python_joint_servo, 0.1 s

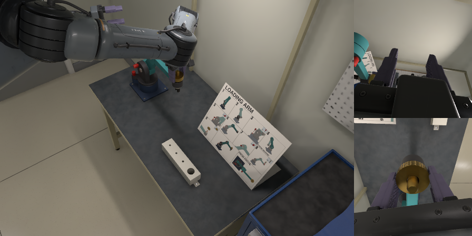R joints 60 29 -79 62 -73 -20 37, 537 -235 374, -1 1 -100, -98 17 1, 53. L joints 13 33 -39 90 -3 14 123, 587 100 526, 74 -68 0, 0 0 100, 53. Torso joints 765. Base. Camera -240 -755 1264, 51 34 -79, 56 -83 0
right.servo_j([1.039, 0.508, -1.376, 1.080, -1.276, -0.355, 0.646])
right.gripper.move(0.053)
left.servo_j([0.224, 0.577, -0.681, 1.562, -0.060, 0.244, 2.144])
left.gripper.move(0.053)
torso.move(0.765)
base.move(0.000, 0.000, 0.000)

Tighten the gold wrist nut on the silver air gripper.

right.servo_j([0.991, 0.505, -1.272, 1.068, -1.306, -0.420, 1.056])
right.gripper.move(0.043)
left.servo_j([0.225, 0.575, -0.682, 1.560, -0.060, 0.245, 2.143])
